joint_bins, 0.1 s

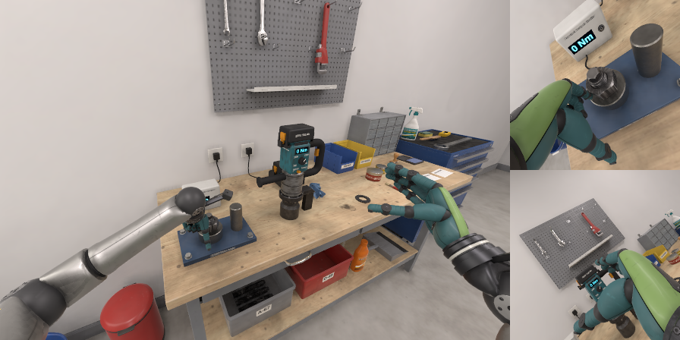R joints 26 15 -3 124 46 -43 62, 558 -114 375, 38 92 4, 84 -36 40, 96, tips 15 -12 123, 21 106 124, 4 106 125, -13 107 122, -28 104 102. L joints 48 50 -40 102 36 -96 75, 583 349 89, -1 -13 -99, -72 -68 9, 69, tips 15 12 123, 13 -100 125, 6 -43 74, -10 -40 66, -21 -39 60. Camera 137 29 584, 86 27 -43, 30 -95 0

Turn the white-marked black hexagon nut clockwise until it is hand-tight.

128 128 128 128 128 128 128 255 128 128 128 128 128 128 128 128 128 128 128 128 128 128 128 128 128 128 128 128 128 128 194 128 128 128 128 127 128 128 128 128 128 128 128 128 128 128
